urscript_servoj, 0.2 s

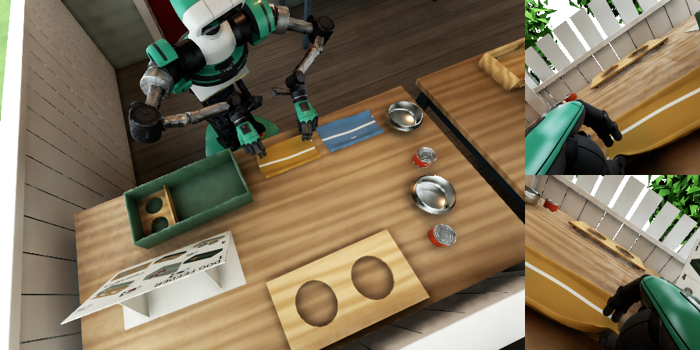R joints 121 39 -122 138 -156 91 -54, 493 -95 830, 42 2 -91, 88 -24 40, 18, tips 15 30 125, 23 64 126, 6 63 126, -10 40 66, -22 39 57. L joints 63 58 -62 130 20 -55 64, 543 87 829, 36 -22 -91, -88 24 -40, 19, tips 15 -30 124, 24 -64 125, 6 -64 125, -10 -40 66, -22 -39 59. Torso joints 144. Base. Camera 976 -335 1733, -40 18 -90, 59 80 -10
servoj([2.1131, 0.6890, -2.1358, 2.4030, -2.7185, 1.5838, -0.9468]) # right
rq_move(206) # right
set_thumb([0.015, 0.030, 0.125]) # right
set_index([0.023, 0.064, 0.126]) # right
set_middle([0.006, 0.063, 0.126]) # right
set_ring([-0.010, 0.040, 0.066]) # right
set_little([-0.022, 0.039, 0.057]) # right
servoj([1.0966, 1.0137, -1.0879, 2.2659, 0.3455, -0.9540, 1.1250]) # left
rq_move(205) # left
set_thumb([0.015, -0.030, 0.124]) # left
set_index([0.024, -0.064, 0.125]) # left
set_middle([0.006, -0.064, 0.125]) # left
set_ring([-0.010, -0.040, 0.066]) # left
set_little([-0.022, -0.039, 0.059]) # left
set_torso([0.144])
set_base([0.000, 0.000, 0.0000])

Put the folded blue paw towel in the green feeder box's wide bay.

servoj([2.1108, 0.6823, -2.1325, 2.4123, -2.7154, 1.5979, -0.9405]) # right
rq_move(186) # right
set_thumb([0.015, 0.026, 0.125]) # right
set_index([0.023, 0.067, 0.126]) # right
set_middle([0.006, 0.068, 0.125]) # right
set_ring([-0.009, 0.041, 0.065]) # right
set_little([-0.021, 0.039, 0.059]) # right
servoj([1.0889, 1.0289, -1.0846, 2.2834, 0.3430, -0.9542, 1.1312]) # left
rq_move(188) # left
set_thumb([0.015, -0.027, 0.124]) # left
set_index([0.024, -0.068, 0.125]) # left
set_middle([0.006, -0.067, 0.125]) # left
set_ring([-0.010, -0.040, 0.065]) # left
set_little([-0.021, -0.039, 0.059]) # left
